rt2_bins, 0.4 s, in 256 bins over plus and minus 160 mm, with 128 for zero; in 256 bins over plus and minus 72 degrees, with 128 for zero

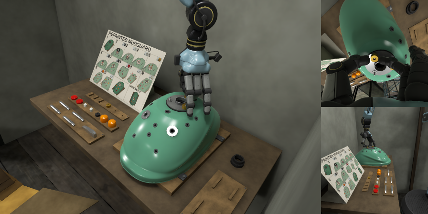R 747 -128 212, 0 0 -100, -55 -84 0, 20, tips 0 -23 158, 30 101 173, 0 20 160, -30 101 174. Base. Camera 148 -490 626, 64 52 -57, 66 -74 7

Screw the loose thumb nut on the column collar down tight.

0 129 128 128 128 128 204 222 128 128 128 128 139 120 128 128 128 128 137 121 128 128 128
